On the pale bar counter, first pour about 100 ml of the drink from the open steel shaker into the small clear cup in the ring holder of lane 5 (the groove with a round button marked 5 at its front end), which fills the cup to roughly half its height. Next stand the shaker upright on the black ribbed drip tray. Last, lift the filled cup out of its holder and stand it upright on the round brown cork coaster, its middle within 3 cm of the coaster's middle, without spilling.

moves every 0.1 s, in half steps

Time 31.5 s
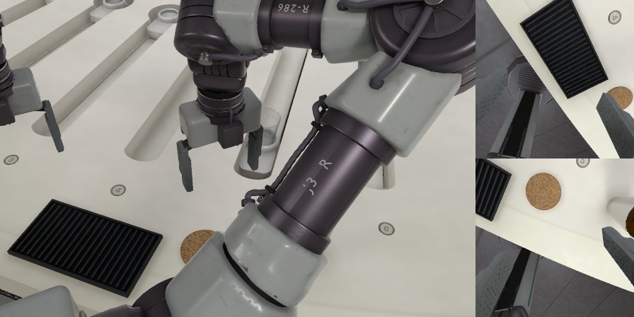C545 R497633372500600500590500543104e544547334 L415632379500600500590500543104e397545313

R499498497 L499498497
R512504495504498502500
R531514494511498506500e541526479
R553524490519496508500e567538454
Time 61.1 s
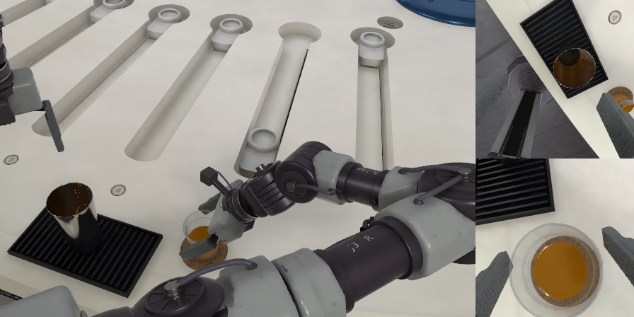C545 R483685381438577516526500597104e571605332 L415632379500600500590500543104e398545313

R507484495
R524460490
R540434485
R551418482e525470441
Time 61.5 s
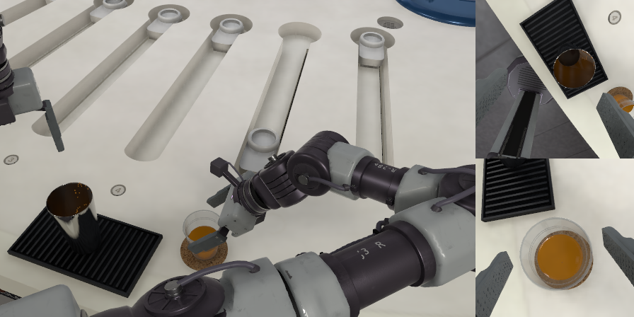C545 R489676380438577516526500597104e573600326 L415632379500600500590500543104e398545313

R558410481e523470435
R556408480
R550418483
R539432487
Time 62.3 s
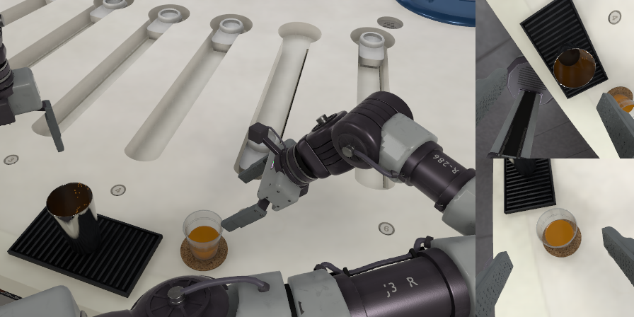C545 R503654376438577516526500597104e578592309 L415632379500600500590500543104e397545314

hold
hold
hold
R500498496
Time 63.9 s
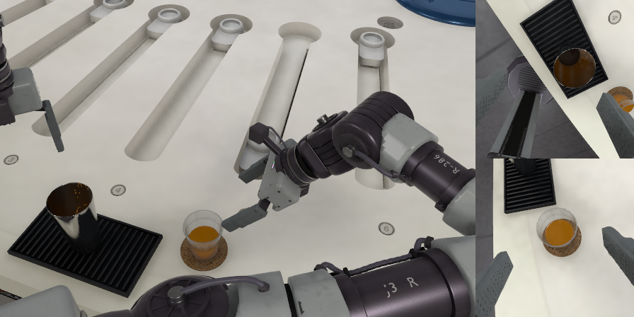C545 R503654376438577516526500597104e578592309 L415632379500600500590500543104e397545313

hold
hold
hold
hold
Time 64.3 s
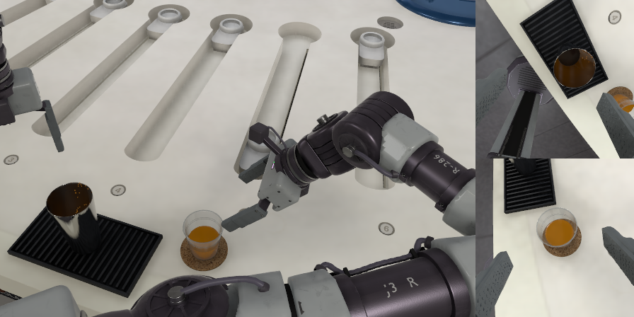C545 R503654376438577516526500597104e578592309 L415632379500600500590500543104e397545313

done
